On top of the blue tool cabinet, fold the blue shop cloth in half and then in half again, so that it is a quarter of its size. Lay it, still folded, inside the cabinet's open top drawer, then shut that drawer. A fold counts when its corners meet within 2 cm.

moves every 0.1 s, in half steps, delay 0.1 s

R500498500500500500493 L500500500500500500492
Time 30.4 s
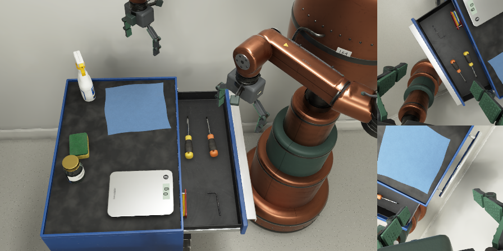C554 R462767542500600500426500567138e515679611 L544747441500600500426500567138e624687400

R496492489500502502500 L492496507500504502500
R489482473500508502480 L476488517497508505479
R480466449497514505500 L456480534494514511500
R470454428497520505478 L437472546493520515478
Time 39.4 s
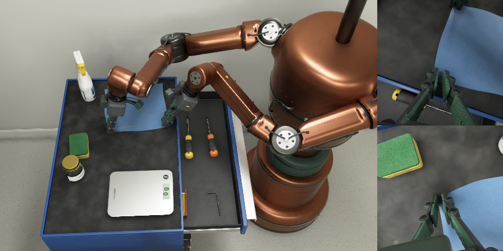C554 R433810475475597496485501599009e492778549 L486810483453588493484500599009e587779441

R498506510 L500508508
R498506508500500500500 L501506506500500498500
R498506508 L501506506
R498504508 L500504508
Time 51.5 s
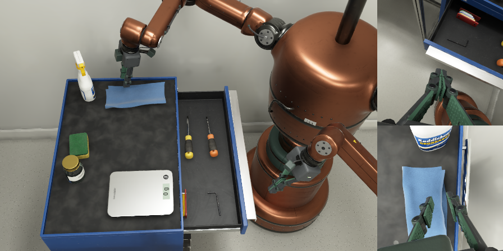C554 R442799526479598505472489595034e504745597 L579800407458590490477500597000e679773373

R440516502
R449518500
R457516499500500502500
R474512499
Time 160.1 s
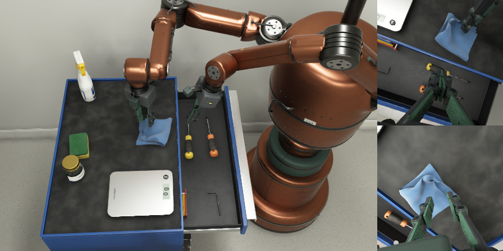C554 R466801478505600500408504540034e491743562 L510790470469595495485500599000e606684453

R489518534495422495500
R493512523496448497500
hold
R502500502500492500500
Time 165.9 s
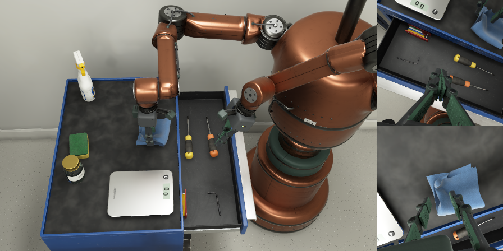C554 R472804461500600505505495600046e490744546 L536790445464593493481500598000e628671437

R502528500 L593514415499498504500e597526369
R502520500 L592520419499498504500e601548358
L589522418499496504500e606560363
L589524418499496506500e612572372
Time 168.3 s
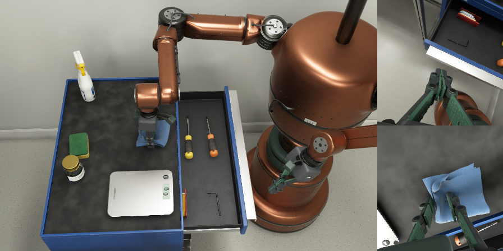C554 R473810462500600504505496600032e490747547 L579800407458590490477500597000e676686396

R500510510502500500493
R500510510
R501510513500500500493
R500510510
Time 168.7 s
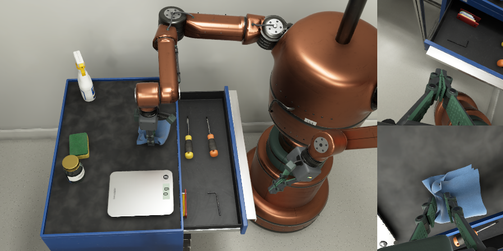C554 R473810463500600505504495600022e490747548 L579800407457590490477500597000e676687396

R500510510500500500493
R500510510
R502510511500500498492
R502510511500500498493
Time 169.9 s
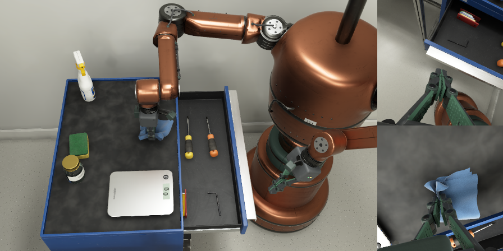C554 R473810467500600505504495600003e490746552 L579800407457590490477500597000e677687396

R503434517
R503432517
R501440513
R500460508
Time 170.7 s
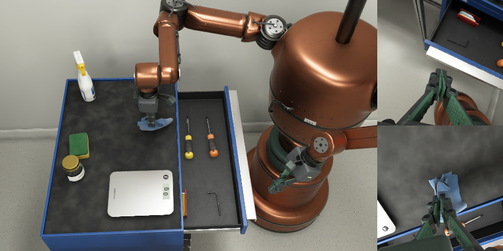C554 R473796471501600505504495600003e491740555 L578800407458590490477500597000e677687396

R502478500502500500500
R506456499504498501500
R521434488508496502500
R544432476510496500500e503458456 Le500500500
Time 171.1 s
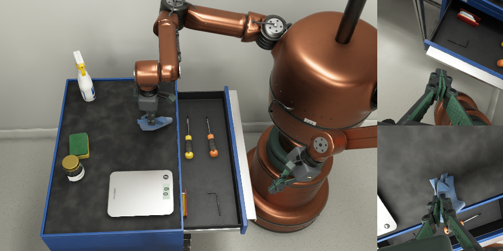C554 R473791471500600506504494600003e491739554 L578800407458590490477500597000e677687396

R574448458512496500500e506450440
R597472445512494500500e510446433
R612490435512494500500e512452423
R616498434513494499500e516454413
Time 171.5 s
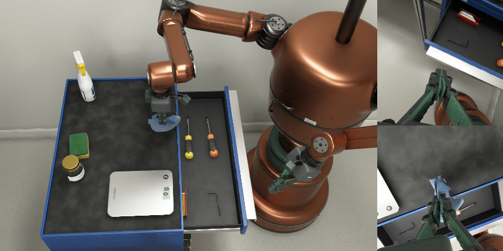C554 R486783464499599513501487599003e492732545 L579800407458590490477500597000e676687396

R618498433513494499500e519462410
R618502435513494499500e522470404
R613516438512494500500e528468406
R602538444512494500500e528482406
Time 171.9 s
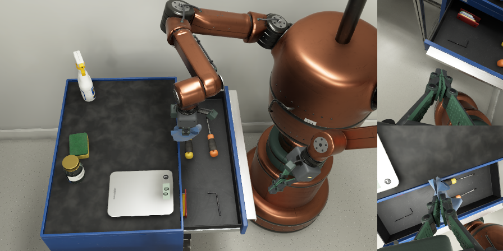C554 R506783452499598521497479598003e495725530 L578800407458590490477500597000e676687396

R577564455513496499500
R551586470511498498500
R528602485509500498500
R511610494508500500500
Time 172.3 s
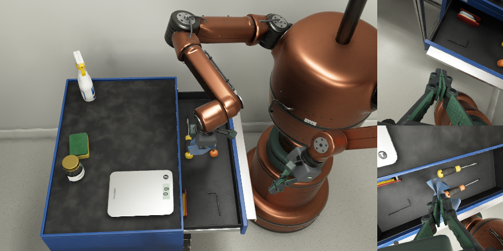C554 R519795445498596528495472596003e499725514 L579800407458590490477500597000e676687396

R505610497508500500500
R501608496508500502500
R501594484506500501500
R500578469502500500500e513538458
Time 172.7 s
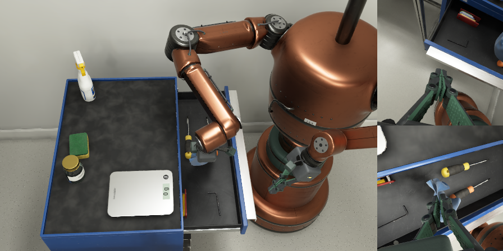C554 R520814444498594534495466594003e499735508 L579800407458590490477500597000e677687396

R502558453496500499500e514530462
R503546446486500499500
R503544446471500500500e492534507
R502546451459500500500e478538538
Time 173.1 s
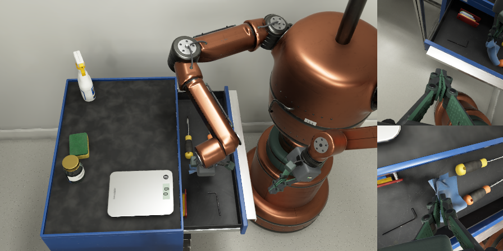C554 R521824436499595531495469595003e502741501 L579800407457590490477500597000e676687396

R500542461451500500500e465542568 L500498502
R502538472451500498525e466534575
R501522484465500499500
R502510492
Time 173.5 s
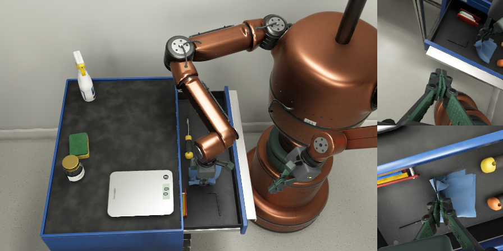C554 R521832430499600506495494600003e497748509 L578800407457590490477500597000e677687396

hold
hold
R500500502498500500500
hold
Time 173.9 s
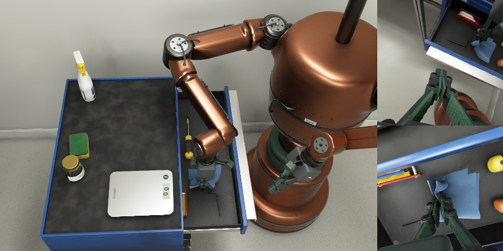C554 R521833429500600501495499600008e496749513 L578800407457590490477500597000e676687396

hold
hold
hold
R500498498
R500498492
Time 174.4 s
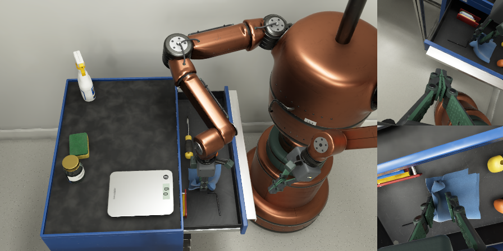C554 R521833429500600500495500600028e496749513 L578800407457590490477500597000e676687396

R501498484
R501500476
R501500474
R502502472
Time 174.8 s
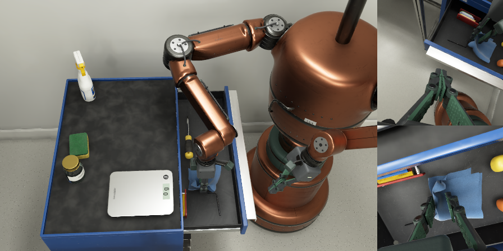C554 R521832427500600500495500600028e496749511 L578800407458590490477500597000e676687396

R501504474
R503508478
R502512482
R500512488
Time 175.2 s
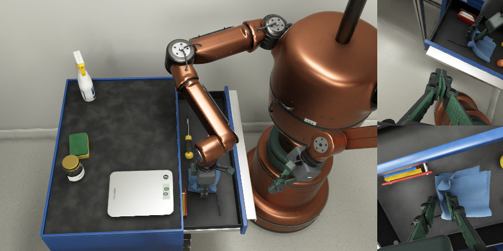C554 R521833422500600500495500600028e498750507 L578800407457590490477500597000e676687396

R501506494
R500488498
R500468498
R500448498
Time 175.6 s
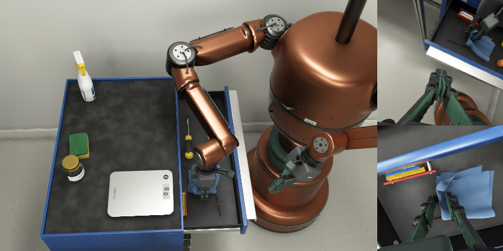C554 R522834421500600500495500600028e499751506 L578800407458590490477500597000e676687396

R500438500
R500418500
R500402500e503444505
R500386500
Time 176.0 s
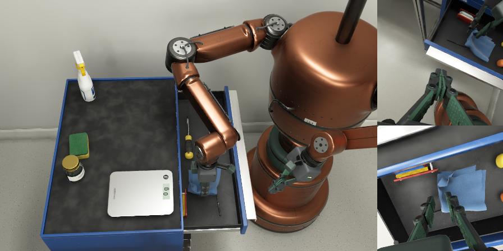C554 R521824420500600500495500600028e498746507 L578800407457590490477500597000e676687396

R500380502
R498382510
R493386523
R482408556
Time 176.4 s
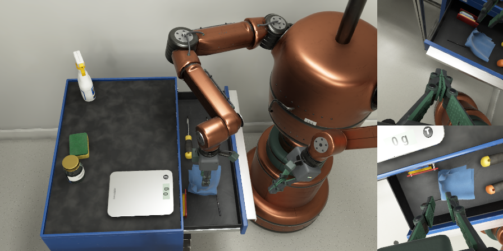C554 R521804421499600500495500600028e499736508 L578800407457590490477500597000e676687396

R474430586
R465454611e476468605
R463468621e478476616
R460476624e483482623
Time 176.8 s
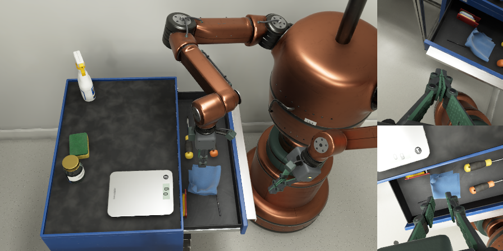C554 R517791433499600499495501600028e496729520 L578800407457590490477500597000e676687396

R462478625e490482625
R459480626
R459480626
R463480619
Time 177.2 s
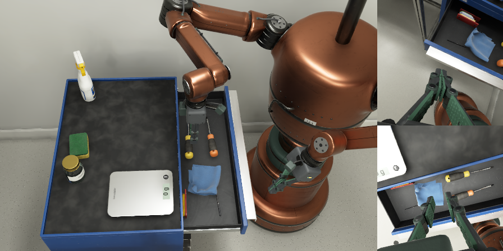C554 R510787454499600499495501600028e494725543 L578800407457590490477500597000e677687396

R467482608
R474486585
R481490561
R489494532
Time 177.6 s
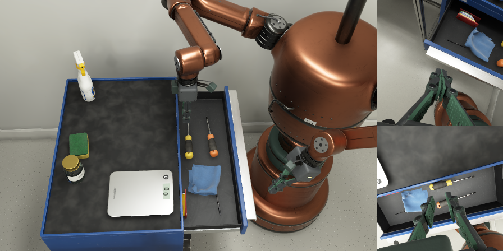C554 R504783473499600499495501600028e495724562 L578800407457590490477500597000e677687396

hold
hold
hold
R507508485502506502503
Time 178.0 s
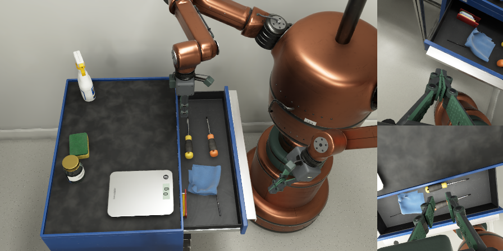C554 R502783477500600500495500600028e496724566 L578800407457590490477500597000e676687396

R513520466501512504507
R522534441502520509500
R528544424503526513507
R532552413503530515500
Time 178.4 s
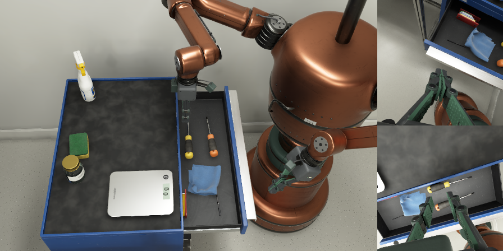C554 R504786472497600501501499600035e495725560 L578800407458590490477500597000e676687396

R536554407503534517507e490514381
R536558405501534516500e497516377
R533560409501534516504e503520380
R527570422501530515500e506528395
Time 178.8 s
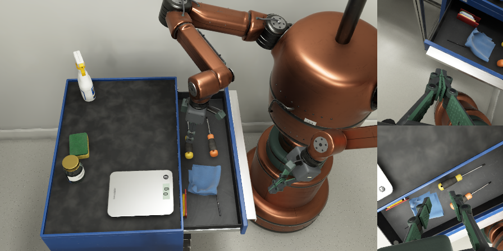C554 R510795457489599505520498598046e493727540 L578800407458590490477500597000e676687396

R517580440500524510500
R503588464499514506500
R495592483
R486592497498502502500
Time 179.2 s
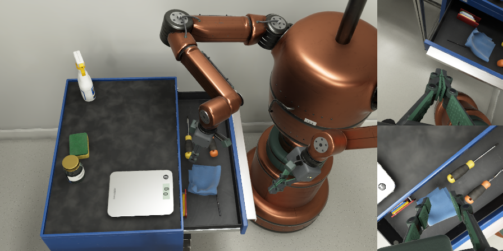C554 R514808445483598508535498594049e494733524 L579800407457590490477500597000e676687396

R485590503
R486580507
R489566506
R491554506
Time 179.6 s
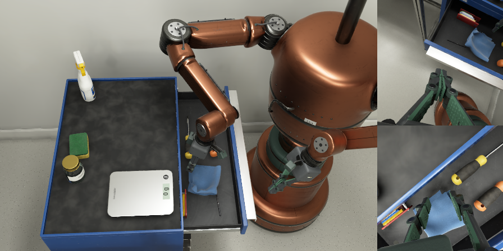C554 R511823445483598508536499593049e493742523 L578800407457590490477500597000e676687396

R493542503
R495528503e500506498
hold
hold
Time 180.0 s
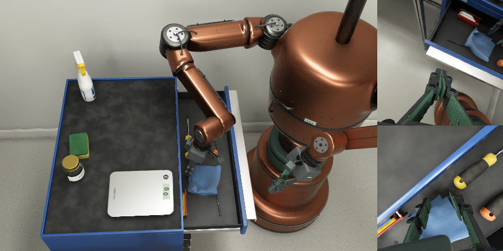C554 R510832446483598508536499593049e493746523 L578800407457590490477500597000e676687396

hold
hold
R500506500
R502510500500502502500
R502514500
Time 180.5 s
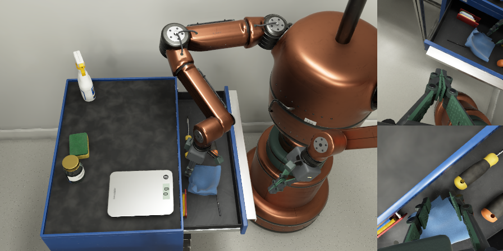C554 R510832446483598507536499593049e493745523 L578800407458590490477500597000e676687396

R502512500
R500510500498502500500
R500508500
hold
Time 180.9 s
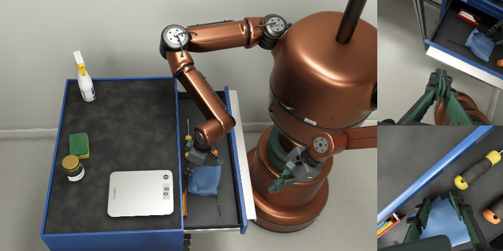C554 R510834445482598507537500593049e493747523 L578800407458590490477500597000e676687396

R500504500500500500500
hold
hold
R500506500502500500500
R500506500502500498494
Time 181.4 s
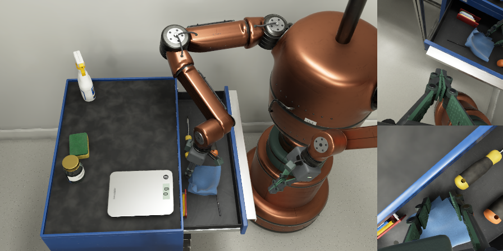C554 R510834445482598507537500593049e493747523 L579800407457590490477500597000e676687396

R502506502502502498500
R503506507502506498490
R504506511502510498500
R501506513502510498494
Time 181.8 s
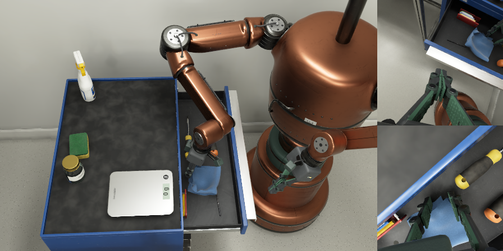C554 R510834445483598508538500592039e493747522 L579800407457590490477500597000e676687396

R501506513502512498500
R501506513504514499493
R501506513504516499500
R502504511502516498500
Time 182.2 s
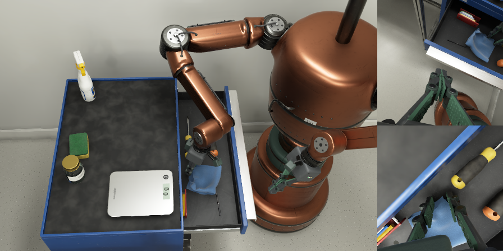C554 R510834447484598509545499589030e493747523 L579800407457590490477500597000e676687396

R502504509502512500500
hold
hold
hold
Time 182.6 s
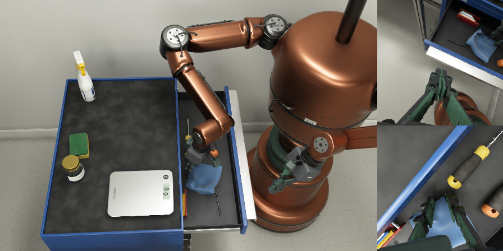C554 R510834448484598511551499586028e493747523 L578800407457590490477500597000e676687396

R502498502
R504490501502498498504
R503478495502492500500
R502468488501484504516
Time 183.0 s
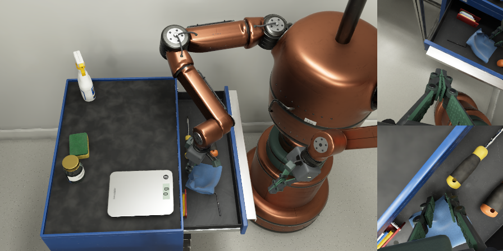C554 R511834448484598512551498586032e493747523 L578800407458590490477500597000e676687396

R498474479500472508500
R496484473502464511523
R490496467501460513500
R490498467501460513510
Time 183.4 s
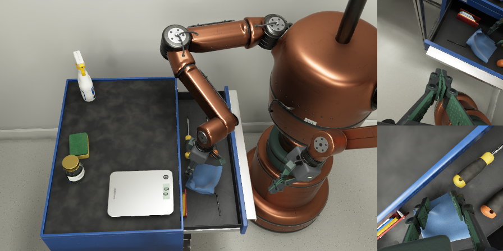C554 R510830444478597509536499593056e493745520 L578800407457590490477500597000e676687396

R491506476502468511500
R491512484501478506500
R493512492
R496508497
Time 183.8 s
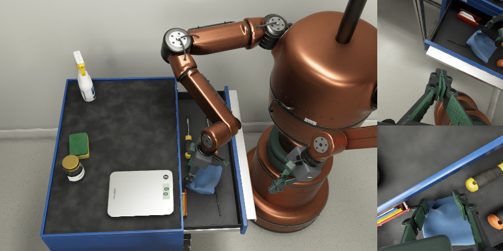C554 R509831440472596506519500598062e494746517 L579800407457590490477500597000e676687396

hold
hold
hold
R498506500500506502503
R498514500500510502500
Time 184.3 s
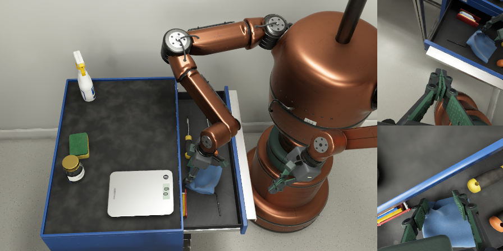C554 R508832440471596505518500598062e494746517 L578800407457590490477500597000e676687396

R496516499500510500500
R496516501
R496512501
R500510502
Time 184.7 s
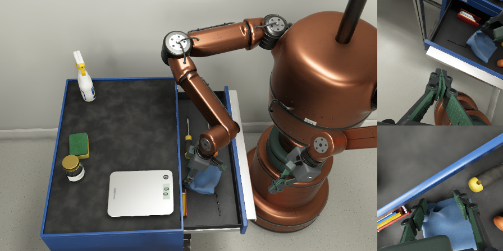C554 R508834440472596507523500597065e495748516 L578800407457590490477500597000e676687396

R500508500
R500510500
hold
hold
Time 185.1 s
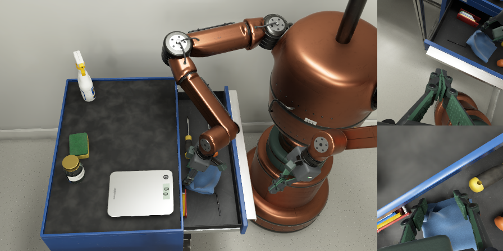C554 R508835440471596507523500597065e495749516 L579800407457590490477500597000e676687396

R500500500
hold
hold
hold
Le494492507
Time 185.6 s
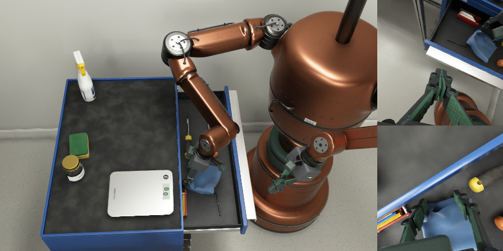C554 R508834439472596507523500597065e495749516 L578800407458590490477500597000e676687396

R500500500
hold
hold
R502504500500500500504
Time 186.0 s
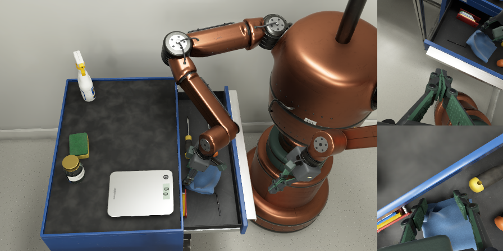C554 R508834439472596507523500597065e495748516 L578800407457590490477500597000e676686397

R502510502502500500508
hold
R502510502500502500509
R504510503
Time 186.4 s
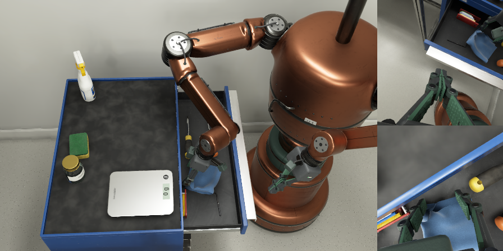C554 R508835440471596507523500597074e495749516 L579800407457590490477500597000e676686397

R504508503500502500504
R504508503
R504508503500500500503
hold
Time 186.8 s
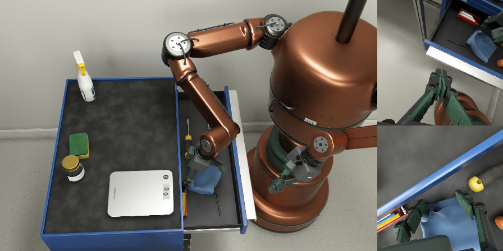C554 R508835440471595507524500597082e495749516 L579800407457590490477500597000e676686397

hold
hold
R502508500502502498500
R502508502505502497503
R503508505505504497500
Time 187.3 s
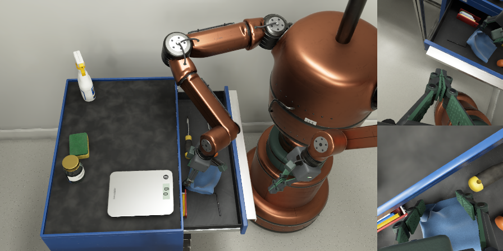C554 R508835440471595507524500597084e495749516 L579800407457590490477500597000e676686397

R503508507504504499500
R502508509502504500500
R502508509502502500505
R502510511
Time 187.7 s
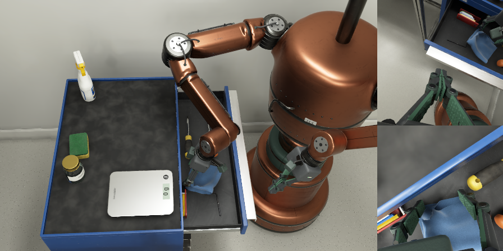C554 R508836440472596509526499596089e495749515 L579800407457590490477500597000e676686397

hold
hold
hold
hold
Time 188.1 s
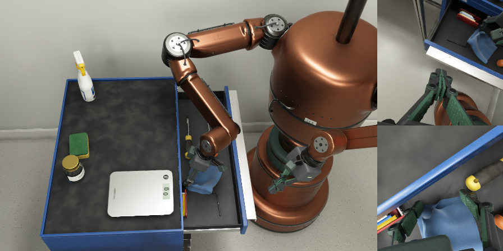C554 R509836441472595509527499596095e495750516 L579800407457590490477500597000e676686397

R501504504
R504498503
R506488501
R508478500
R511464496
